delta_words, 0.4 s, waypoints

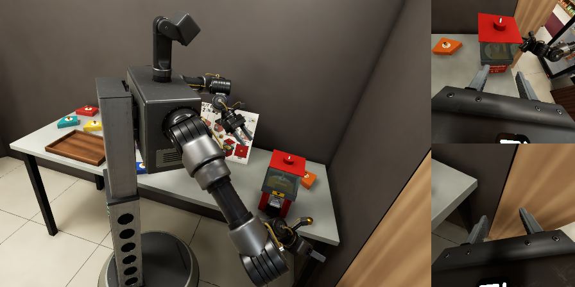R 487 803 589, 88 47 -7, 17 -45 -88, 68. L 210 551 951, 66 57 -49, -59 0 -81, 57. Base. Camera 841, 7 52 85, 99 -13 0

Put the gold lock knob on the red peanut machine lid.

R right 41 away 21 tipnear 18 ccw 20 tipright 3 L right 0
